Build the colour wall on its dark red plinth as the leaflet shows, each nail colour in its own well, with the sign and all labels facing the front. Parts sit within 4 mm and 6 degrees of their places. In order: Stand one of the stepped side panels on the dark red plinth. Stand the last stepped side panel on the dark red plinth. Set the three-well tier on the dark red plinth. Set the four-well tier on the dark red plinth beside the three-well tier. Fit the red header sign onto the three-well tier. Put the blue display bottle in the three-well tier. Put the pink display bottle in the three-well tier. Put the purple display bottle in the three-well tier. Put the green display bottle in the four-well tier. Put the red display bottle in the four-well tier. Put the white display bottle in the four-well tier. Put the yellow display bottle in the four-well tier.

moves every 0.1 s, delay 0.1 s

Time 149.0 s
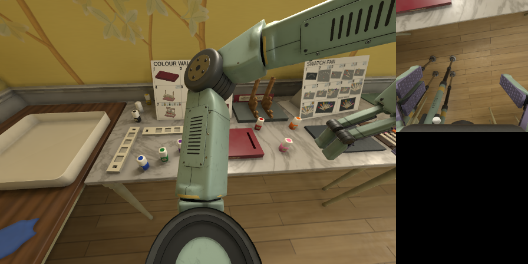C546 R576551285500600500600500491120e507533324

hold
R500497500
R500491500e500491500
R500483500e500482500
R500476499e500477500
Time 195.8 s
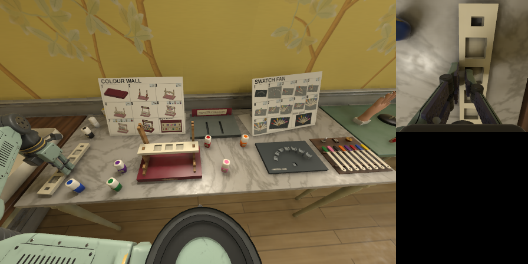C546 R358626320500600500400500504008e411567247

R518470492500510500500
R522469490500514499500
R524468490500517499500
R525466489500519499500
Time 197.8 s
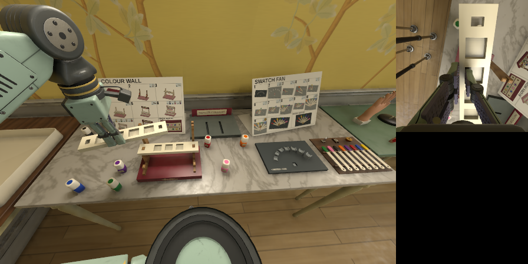C546 R442571313499600500473500596008e419543231

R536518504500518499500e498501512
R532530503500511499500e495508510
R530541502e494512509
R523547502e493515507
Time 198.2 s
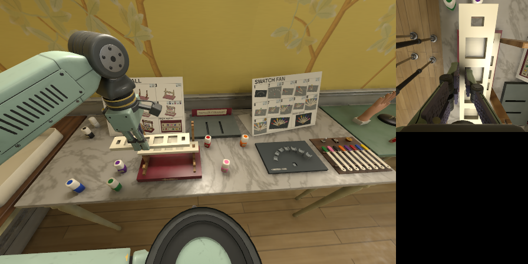C546 R457582315500600500493500600008e418543237

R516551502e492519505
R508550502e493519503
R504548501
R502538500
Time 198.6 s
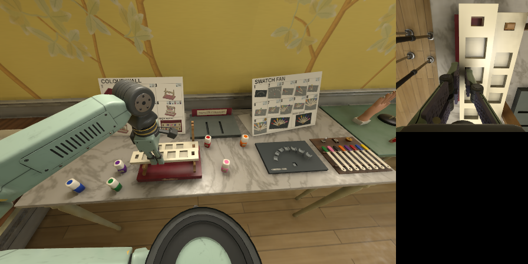C546 R463604315500600499493501600008e415550240

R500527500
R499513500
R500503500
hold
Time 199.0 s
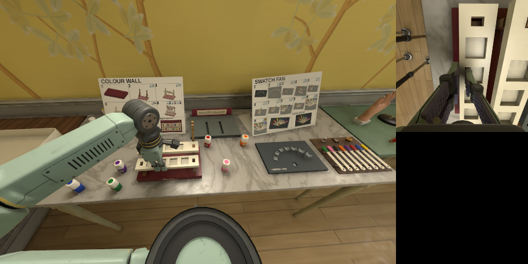C546 R463614315500600500493500600008e413556240

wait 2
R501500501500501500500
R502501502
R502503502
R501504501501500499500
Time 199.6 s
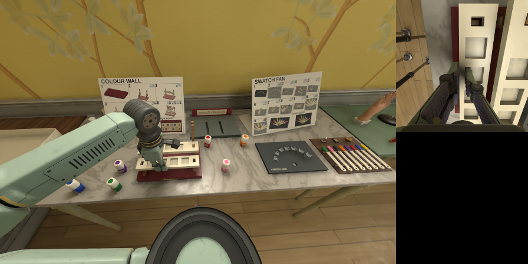C546 R464614316500600500494500600008e413556241

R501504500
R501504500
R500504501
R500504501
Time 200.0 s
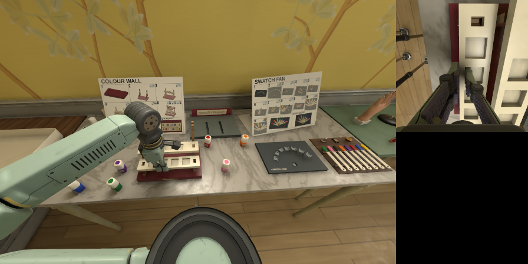C546 R464616316501600501494500600008e413557241

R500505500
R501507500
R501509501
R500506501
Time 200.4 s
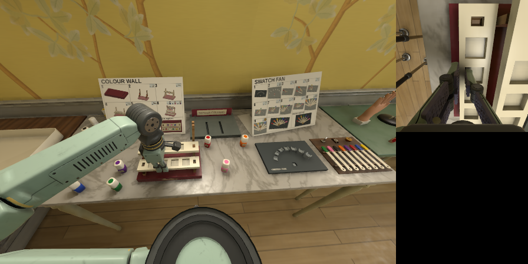C546 R464618316500600501494499600008e413558241

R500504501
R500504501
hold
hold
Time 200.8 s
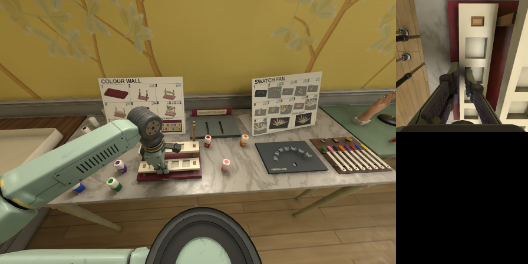C546 R464620316501600500494500600008e412559241

R501500500
hold
R501500501500501500514
R501500501500501500509
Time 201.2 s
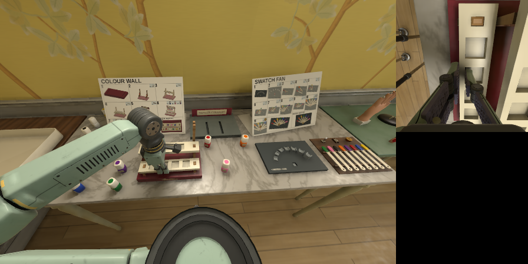C546 R464620316501600500494500600009e413559241

R500500500
hold
hold
hold
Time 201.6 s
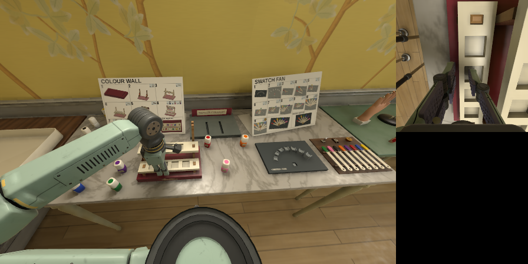C546 R464620316501600501495499600023e412559241

hold
hold
hold
R500489500
R500476501
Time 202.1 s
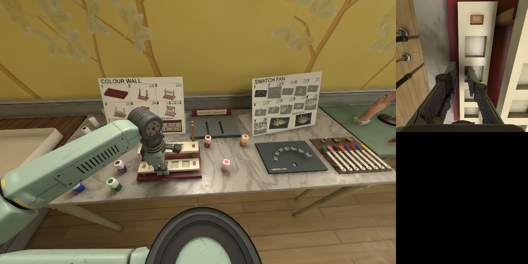C546 R464620316501600501495499600018e412559241

R499462502
R500456505
R504459518
R508466532499500500522
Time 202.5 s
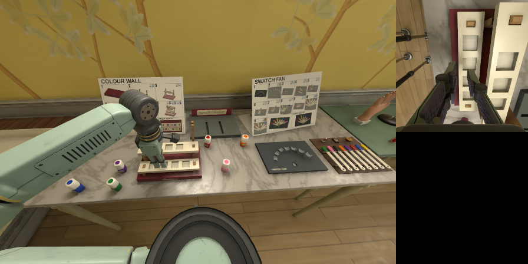C546 R464603318501600501495499600018e415550244

R511479543
R514491549
R518497550
R521498549
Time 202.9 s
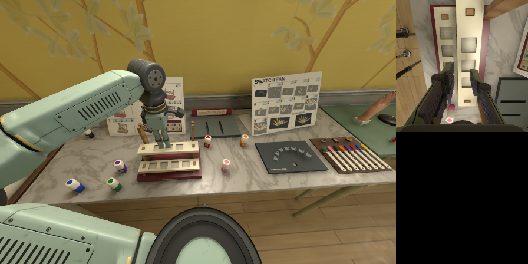C546 R469595334501600499495501600031e418545261

R523498548
R525498547
R526499546
R528500546
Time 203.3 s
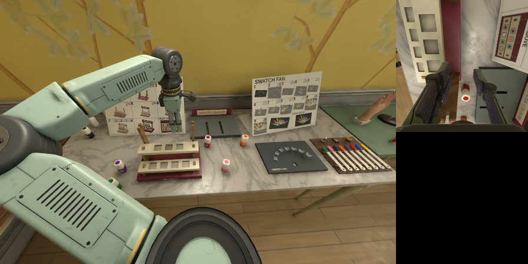C546 R480594357501600499495501600040e429543288

R528501545
R528502544
R529502544
R530502545
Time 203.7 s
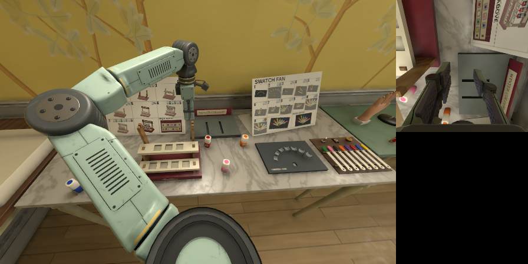C546 R491594374501600499495501600040e439543302

R530503545
R531506546
R529510544
R528514543
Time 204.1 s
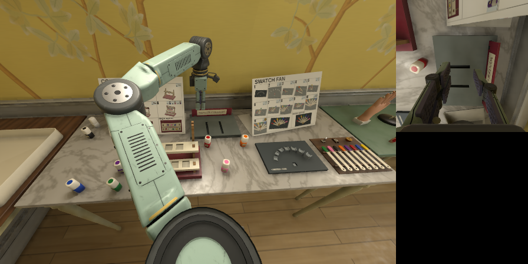C546 R504595394501600499495501600040e457547318

R525521539
R522527533
R514527521
R506523510
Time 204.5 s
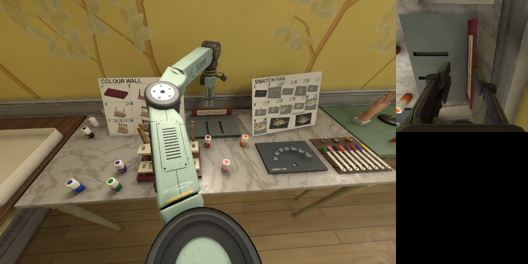C546 R516604412501600499495501600040e479556331

R501513504
hold
hold
R499500500
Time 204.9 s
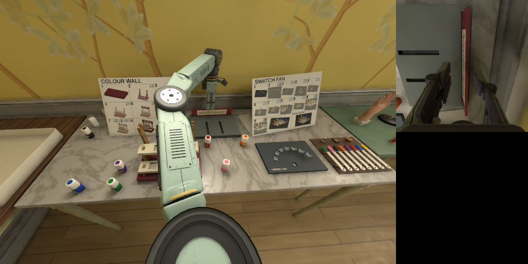C546 R517609413501600500495500600040e479557331

hold
hold
R499508500
R498517500500500501500
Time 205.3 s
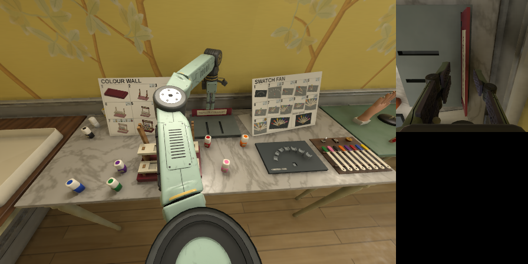C546 R516609413501600500495500600040e479558331

R499521500
R500519500
R500517500
R500514500
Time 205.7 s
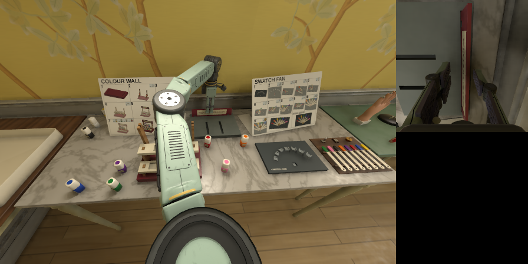C546 R516617413500600500495500600040e477561332

R500508500
R499503500
hold
R500500500500500500460
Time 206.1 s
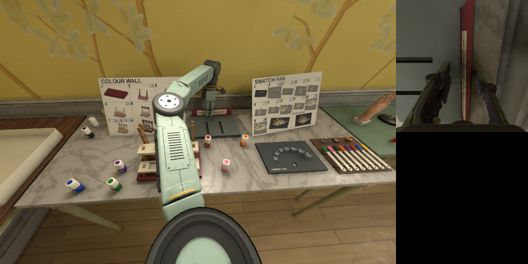C546 R516621413500600500495500600040e477563332

hold
hold
hold
hold
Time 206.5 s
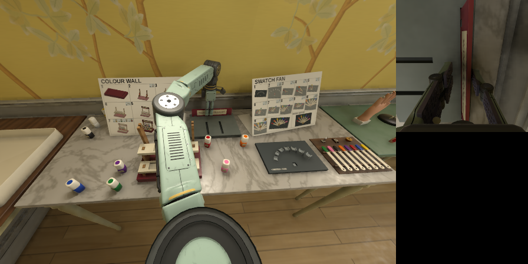C546 R516621413500600500495500600025e477563332

hold
hold
hold
hold
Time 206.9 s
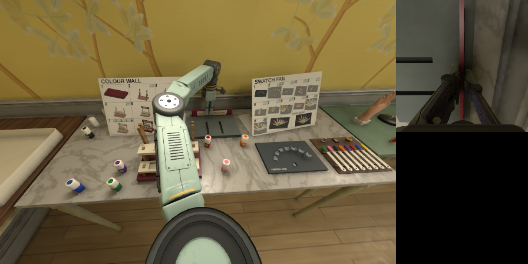C546 R516621413500600500495500600005e477563332

hold
hold
hold
hold
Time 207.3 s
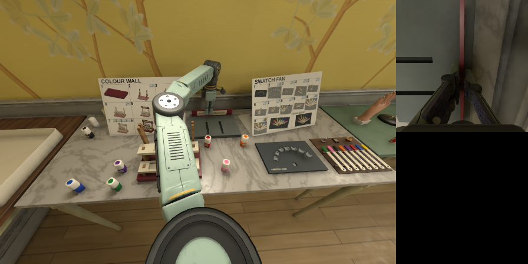C546 R516621413500600500494500600005e477563332

hold
R500489500
R500477498
R498469486
R497466473
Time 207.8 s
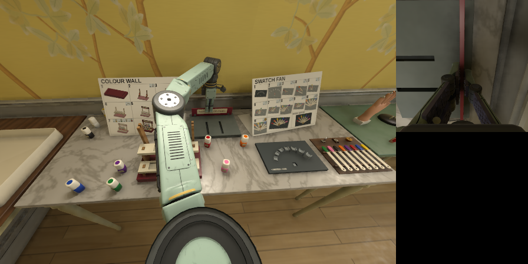C546 R516616413500600500495500600005e477560331

R495468463
R494471457
R491473455e466475474
R488473456
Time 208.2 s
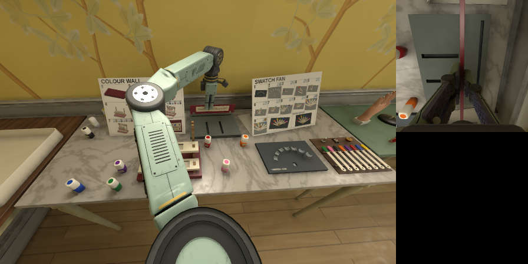C546 R513601396499600501495499600005e459547320

R482474458
R475475460
R470475464e468498472
R468475466e469503473
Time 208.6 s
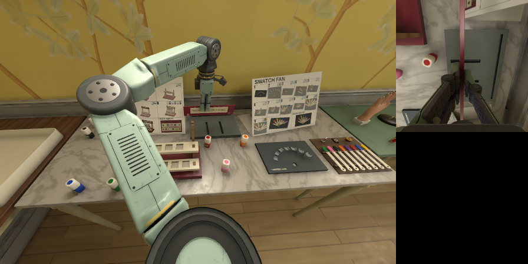C546 R504590378499600501495499600005e445542307

R466476468
R464475469
R463476470
R463478472
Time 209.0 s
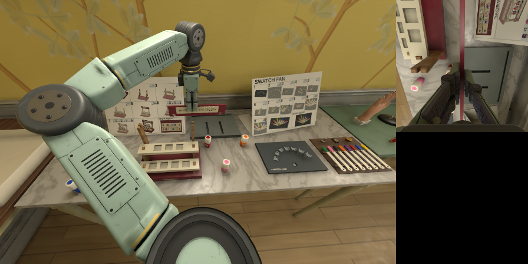C546 R489579364500600501495499600005e434539293

R462479472
R461481472
R461488473
R463496476
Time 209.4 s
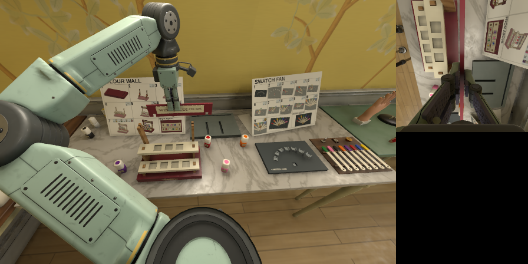C546 R475571353500600501495499600005e427538281

R474506484e490502475
R487514492e494501484
R496511497e498501494
hold
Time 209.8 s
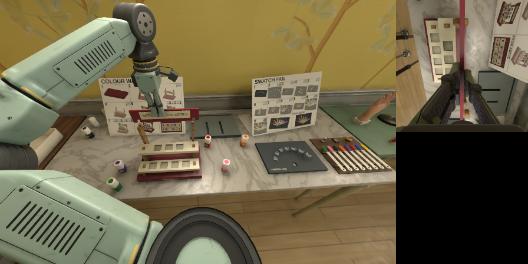C546 R463573346500600500495500600005e422540270

hold
hold
hold
R498501500500499500500
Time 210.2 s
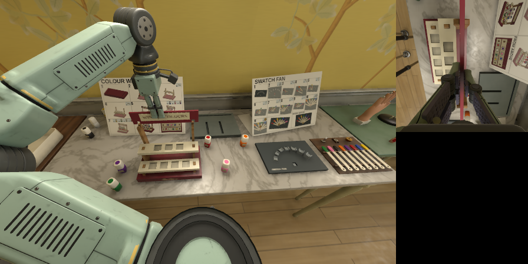C546 R463573346500600500495500600005e422540270

R497503500500499501500
R497504500
R499505500
R500505500
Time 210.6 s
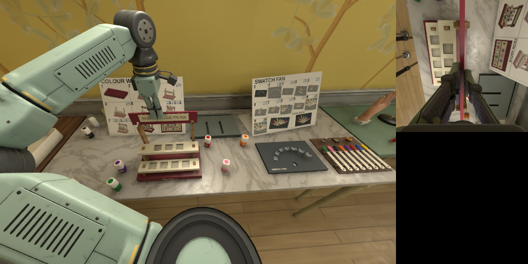C546 R462575346499600500494500600005e422540270

R500505500
R500505500
R500505500
R500505500
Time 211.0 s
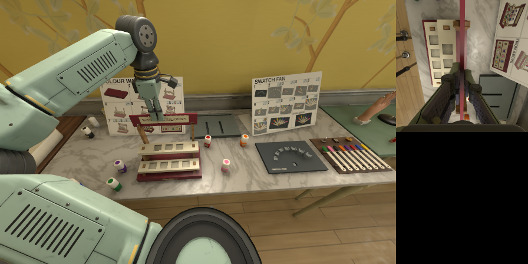C546 R462577346499600500494500600005e422541270

R500505500
R499505500
R499505500
R500506500
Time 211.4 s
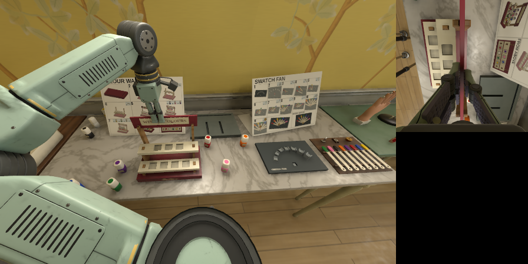C546 R462579346499600500494500600005e421542269

R501506500
R501505500
R500504500
R500503500
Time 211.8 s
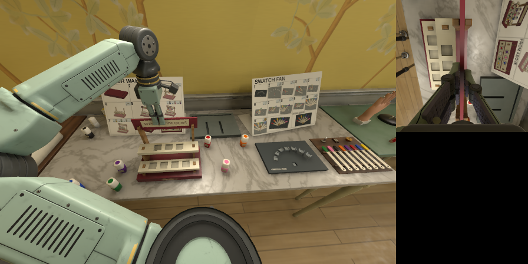C546 R462582345499600500494500600005e420544269

hold
hold
R500500500500500500516
hold
hold
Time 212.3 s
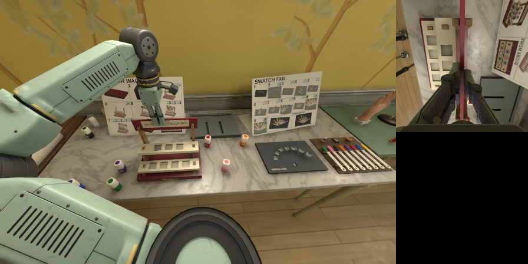C546 R462582345499600500494500600006e420544269

hold
hold
hold
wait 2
R500492501
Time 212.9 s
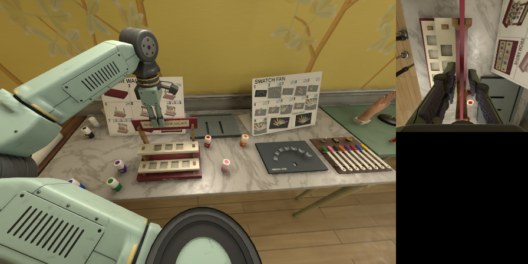C546 R462582345499600500494500600022e420544269

R501483500
R502474495
R502471487e502492495
R495482474e495501482
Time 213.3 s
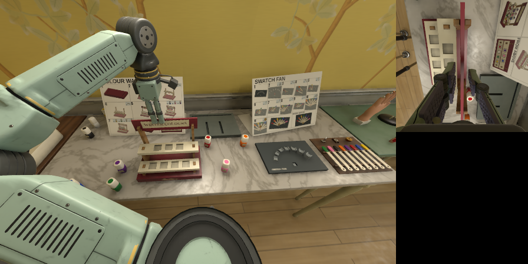C546 R463574344499600500494500600022e422540268

R486498464e489509468
R482508463e489509461
R483511468e492506462
R488513479e495506473
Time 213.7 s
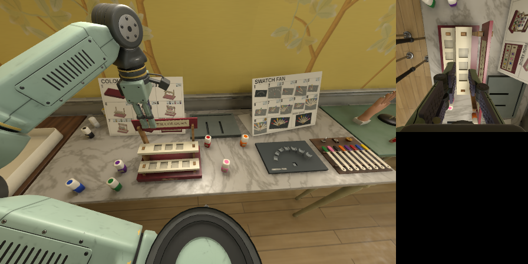C546 R457573330499600500494499600022e417544253

R493512489e497507486
R497508496e498505495
hold
hold
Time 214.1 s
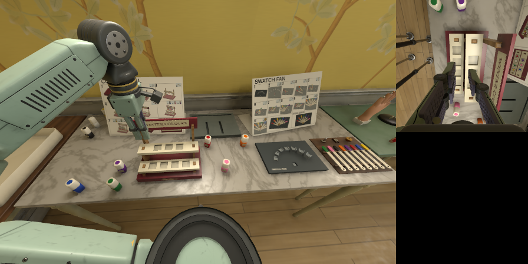C546 R454577325499600500494500600022e416546249

hold
B499501500
B498505500
B495511500
B492518500
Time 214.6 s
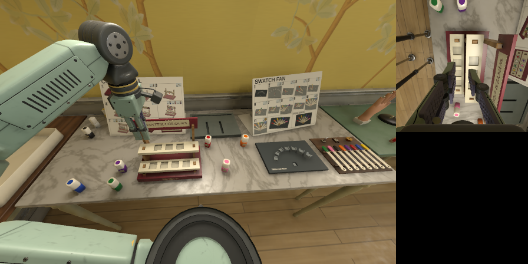C546 R454577325499600500494500600022e415546249

B490523500
B488527500
B486531500
B484534500
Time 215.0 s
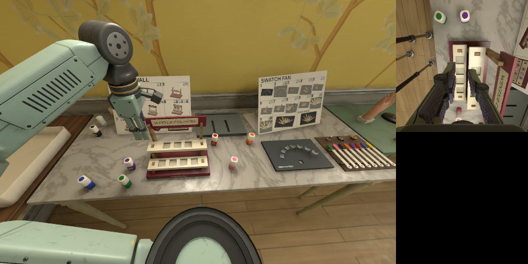C546 R454577325499600500494500600022e416546249

B483538500
B483540500
B482541500
B481541500
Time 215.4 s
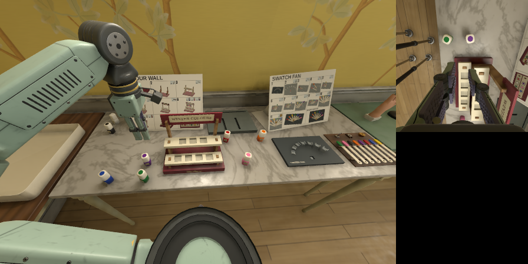C546 R454577325499600500494500600022e414546248

B482540500
B482539500
B483537500
B485534500
